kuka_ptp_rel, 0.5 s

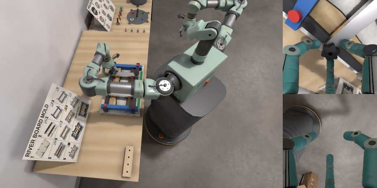R joints 121 76 -110 132 -115 113 -56, 334 -354 170, 0 0 -100, -29 -96 0, 64, tips 0 -40 147, 35 20 147, -35 20 146. L joints 101 53 -107 106 -115 97 -128, 478 296 96, 0 0 -100, -87 -50 0, 47, tips 0 33 146, 26 -16 146, -28 -15 146. Torso joints 374. Base. Camera -154 519 1002, 34 -27 -90, -65 -76 -1

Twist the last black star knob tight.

R: GRIP(63.9)
L: PTP_REL {A1 1.33, A2 -0.14, A3 0.14, A4 -0.23, A5 0.58, A6 1.27, A7 -0.80}
L: GRIP(55.7)
L: SET_thumb({thumb_x 0.0, thumb_y -1.8, thumb_z 0.1})
L: SET_middle({middle_x 1.2, middle_y 0.9, middle_z 0.1})
